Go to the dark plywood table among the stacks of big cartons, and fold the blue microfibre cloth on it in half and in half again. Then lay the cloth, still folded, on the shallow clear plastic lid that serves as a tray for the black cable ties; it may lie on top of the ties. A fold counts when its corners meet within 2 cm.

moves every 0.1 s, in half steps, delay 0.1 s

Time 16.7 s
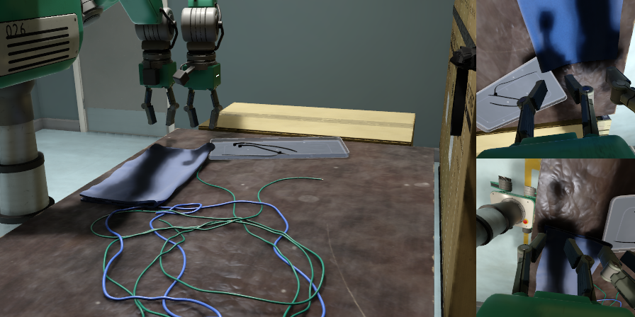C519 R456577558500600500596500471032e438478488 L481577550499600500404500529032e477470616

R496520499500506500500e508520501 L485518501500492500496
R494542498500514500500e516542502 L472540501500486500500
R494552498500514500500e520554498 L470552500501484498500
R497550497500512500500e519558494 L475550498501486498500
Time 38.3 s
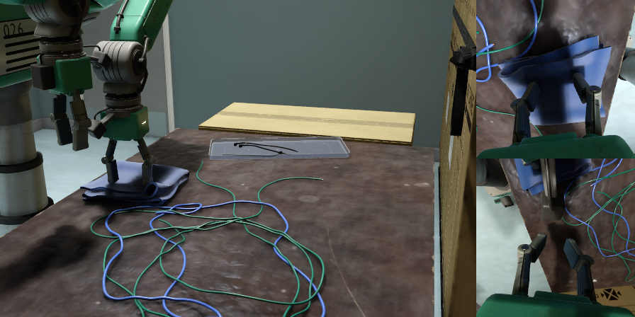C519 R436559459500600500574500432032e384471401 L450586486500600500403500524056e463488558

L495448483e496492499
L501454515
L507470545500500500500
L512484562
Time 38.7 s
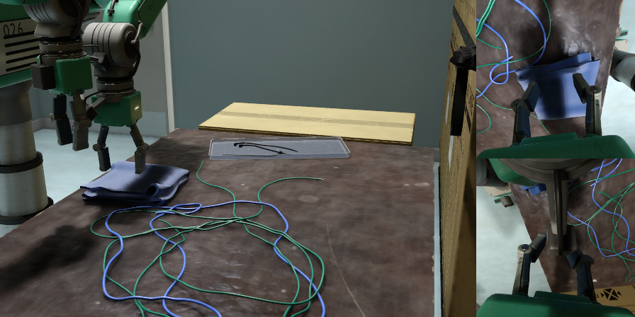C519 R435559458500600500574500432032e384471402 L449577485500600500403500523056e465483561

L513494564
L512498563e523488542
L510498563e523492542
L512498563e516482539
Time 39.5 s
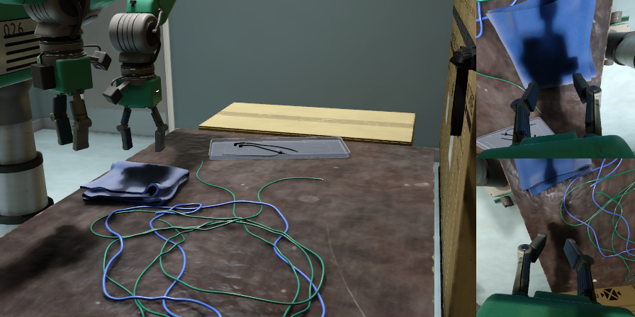C519 R436559459500600500574500432032e384471401 L455577510500600499403500524056e471473580

L502498511
L499498504
R497498501
hold
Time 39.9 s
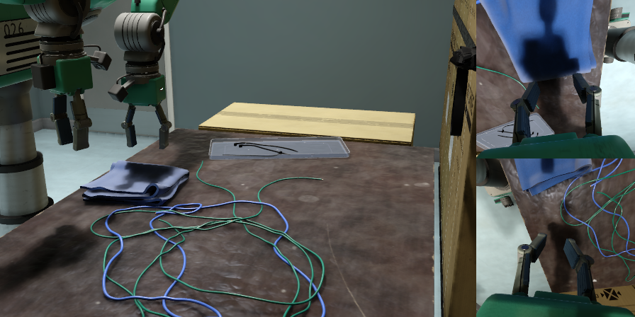C519 R436559459500600500574500432032e384471401 L455577513500600500403500523056e472473580

hold
R498496506
hold
R500496506
hold
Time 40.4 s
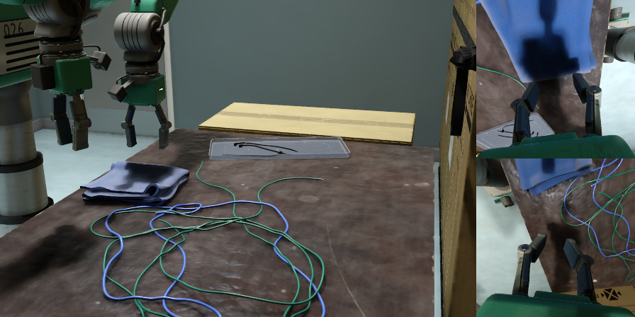C519 R435559459500600500574500432032e384471402 L455577513500600500403500523056e472473580

hold
R497498501
R498508512500494500500
R502524530500484500500
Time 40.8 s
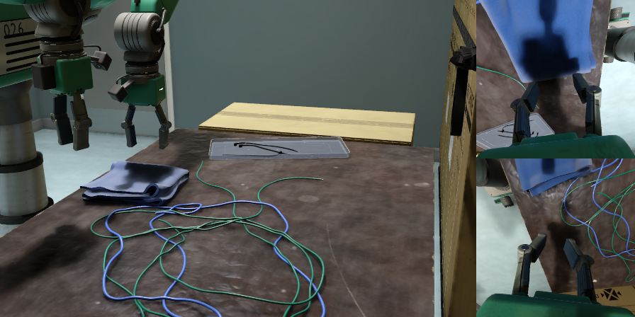C519 R435560460500600500575500434032e385471402 L455577512500600500403500523056e472473580

R506538549500476500500e558512521
R505546557500470500500
R505548557501468498500
R506548555501466498500
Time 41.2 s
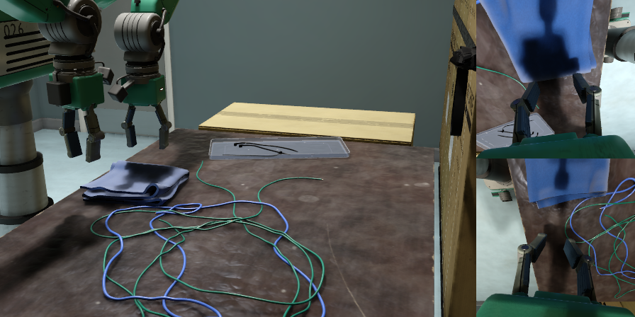C519 R437570470500600500587500450032e399473409 L455577513500600500403500523056e472473581

R505548551501470498500
R504552548500478500500e563532533
R502554541500486500500e556538528
R502554530501492498500e545538522
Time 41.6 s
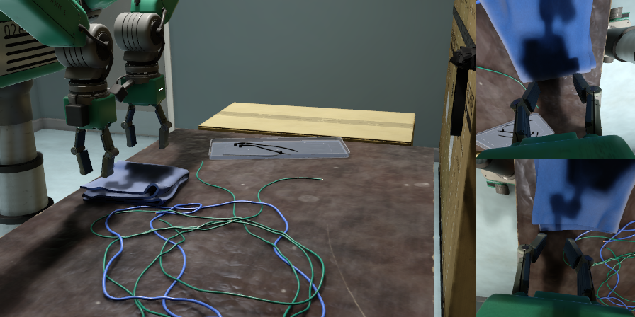C519 R438580479499600499594500465032e410477415 L455577513500600500403500523056e472473580

R500546519
R497536508
R497522503
R497508501500500500497
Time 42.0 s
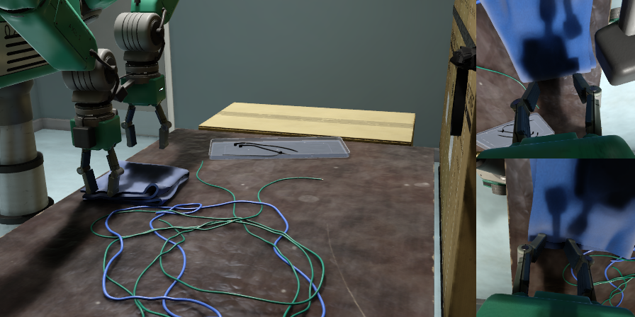C519 R439590482500600499595500467032e418483419 L455577513500600500403500523056e472473580

hold
hold
hold
hold
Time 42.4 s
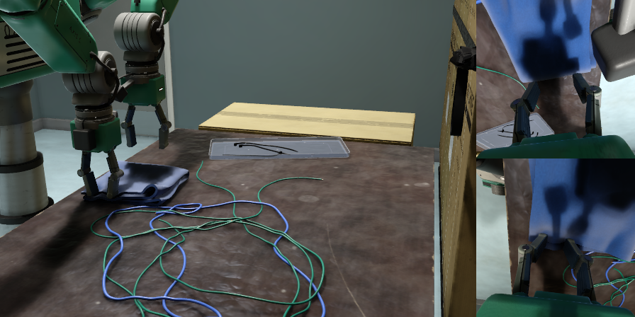C519 R439590482500600500595500468029e419484419 L455577513500600500403500523056e472473580

hold
R499500502500500500490
R499500502500500500490
R497500501500500500490
R497500501500500500490
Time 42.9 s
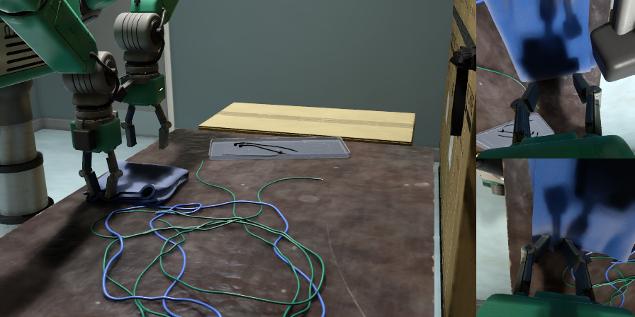C519 R439590482500600500595500468016e419484419 L455577513500600500403500523056e472473580

R497500501500500500493
R499500502500500500493
R497500501499500502495
R497498501499500502495
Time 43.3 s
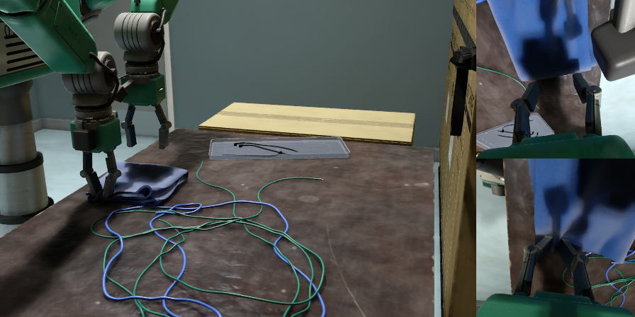C519 R439590482500600500595500468009e419484419 L455577513500600500403500523056e472473580

R499498502498500499495
hold
R497500501
hold
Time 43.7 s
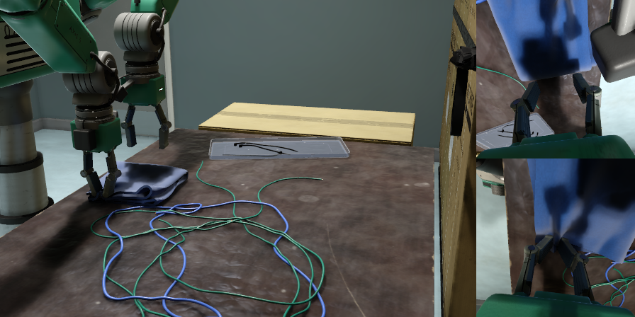C519 R439590482500600500595500467009e419484419 L455577513500600500403500523056e472473580

hold
R496484505
R495472507
R493474514
R493484521e505500504
